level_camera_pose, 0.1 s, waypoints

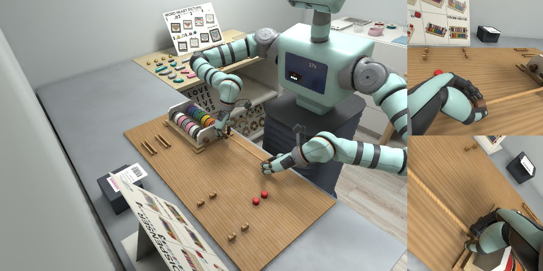R 55 659 833, 27 94 21, -76 34 -56, 5, tips 13 30 105, 20 48 105, 6 48 105. L 182 650 653, -32 64 70, 77 -26 59, 15, tips 13 -25 104, 20 -52 105, 5 -53 105. Base. Camera 704, -4 62 78, 100 6 0
R514665458527594521424534444005t500500500i500500500m500500500 L546663413468564570577474559015t500500500i500500500m500500500 B500500500

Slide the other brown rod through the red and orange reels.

R514665458526594520424533444009t500498500i500502500m500502500 L545663414468564570577474559001t501485496i499506498m500508497 B500501500
